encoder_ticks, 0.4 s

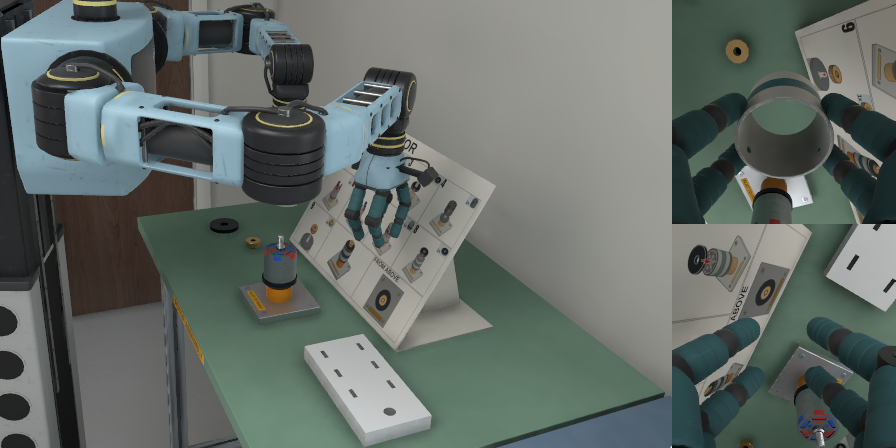R joints 89 31 -88 96 -91 91 16, 479 -90 177, 0 0 -100, -66 -76 0, 28, tips 19 -22 131, 19 22 131, -19 22 131, -19 -21 131. L joints 85 51 -88 132 -94 97 82, 341 158 163, -1 11 -99, 100 2 -1, 43, tips 19 30 131, 19 -30 131, -19 -30 131, -19 31 131. Torso joints 730. Base. Camera 307 -1137 677, 9 90 -42, 100 -8 5
3058,2400,1042,3136,1011,3085,2226,28,19,-22,131,19,22,131,-19,22,131,-19,-21,131,3013,2623,1047,3548,974,3151,2986,43,19,30,131,19,-30,131,-19,-30,131,-19,31,131,730,0,0,2048

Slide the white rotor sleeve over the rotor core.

3059,2401,1042,3137,1011,3084,2226,28,19,-23,131,19,22,131,-19,22,131,-19,-22,131,3041,2326,1065,3404,1023,3175,3140,29,19,23,129,19,-18,128,-19,-18,128,-19,19,128,730,0,0,2048
